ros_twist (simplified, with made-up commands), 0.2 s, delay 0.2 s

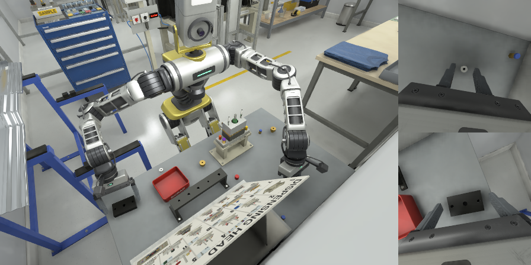R 304 -524 35, 41 -8 -91, -18 -98 0, 108. L 618 35 38, 26 0 -97, 0 -100 0, 42. Base. Camera 722 -428 714, -58 36 -73, 57 82 -5

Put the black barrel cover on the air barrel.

right_twist: {linear: {x: -0.001, y: 0.000, z: -0.008}, angular: {x: 0.00, y: 0.00, z: 0.00}}
right_gripper: {position: 0.108}
left_twist: {linear: {x: 0.000, y: 0.000, z: 0.000}, angular: {x: 0.00, y: 0.00, z: 0.00}}
left_gripper: {position: 0.042}
cmd_vel: {linear: {x: 0.000, y: 0.000}, angular: {z: 0.00}}
